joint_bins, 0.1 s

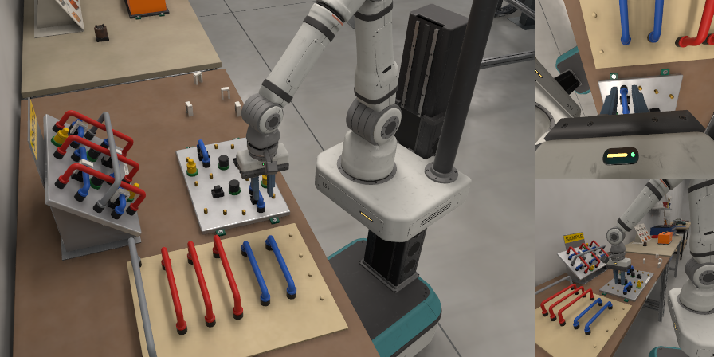R joints 0 6 130 0 45 -70, 424 -3 103, 0 -1 -100, 94 -34 0, 24. Torso joints 453. Base. Camera 1025 783 978, -47 -60 -64, -79 62 0

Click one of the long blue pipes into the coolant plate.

117 133 123 128 128 138 63 128 128 128 128
